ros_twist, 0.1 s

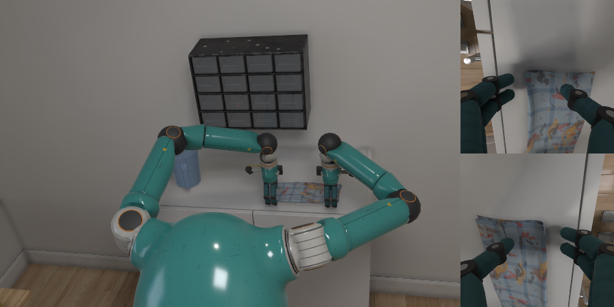R 551 -267 834, 17 0 -99, -99 -1 -17, 60, tips 0 -39 145, 12 38 146, -12 38 147. L 550 -66 834, 17 1 -98, 98 0 17, 60, tips 0 39 146, 12 -38 147, -12 -38 147. Camera -838 -363 1921, 81 25 -54, 22 -97 -12

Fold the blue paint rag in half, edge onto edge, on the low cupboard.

right_twist: {linear: {x: -0.053, y: -0.003, z: 0.054}, angular: {x: 0.00, y: 0.00, z: 0.00}}
right_gripper: {position: 0.060}
right_thumb: {thumb_x: 0.000, thumb_y: 0.000, thumb_z: 0.000}
right_index: {index_x: 0.000, index_y: 0.000, index_z: 0.000}
right_middle: {middle_x: 0.000, middle_y: 0.000, middle_z: 0.000}
left_twist: {linear: {x: -0.059, y: 0.000, z: 0.056}, angular: {x: 0.00, y: 0.00, z: 0.00}}
left_gripper: {position: 0.060}
left_thumb: {thumb_x: 0.000, thumb_y: 0.000, thumb_z: 0.000}
left_index: {index_x: 0.000, index_y: 0.000, index_z: 0.000}
left_middle: {middle_x: 0.000, middle_y: 0.000, middle_z: 0.000}
